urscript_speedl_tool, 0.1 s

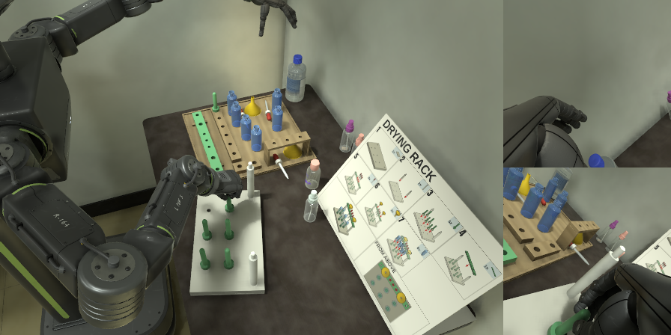R -67 785 608, 4 100 8, 83 -8 56, 4, tips 12 31 104, 20 48 105, 5 46 104, -8 36 47, -18 35 43. L 70 594 1071, 20 95 -23, -97 17 -16, 81, tips 13 10 103, 18 -89 104, 3 -90 105, -11 -90 102, -24 -88 86. Base. Camera 875, -1 75 67, 100 1 0

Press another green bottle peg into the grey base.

speedl(in_tool([0.000, 0.001, 0.019, 0.00, 0.00, 0.00]), a=5) # right
rq_move(255) # right
set_thumb([0.000, 0.000, 0.000]) # right
set_index([0.000, 0.000, 0.000]) # right
set_middle([0.000, 0.000, 0.000]) # right
set_ring([0.000, 0.000, 0.000]) # right
set_little([0.000, 0.000, 0.000]) # right
speedl(in_tool([0.000, 0.000, 0.000, 0.00, 0.00, 0.00]), a=5) # left
rq_move(0) # left
set_thumb([0.000, 0.000, 0.000]) # left
set_index([0.000, 0.000, 0.000]) # left
set_middle([0.000, 0.000, 0.000]) # left
set_ring([0.000, 0.000, 0.000]) # left
set_little([0.000, 0.000, 0.000]) # left
set_base([0.000, 0.000, 0.00])
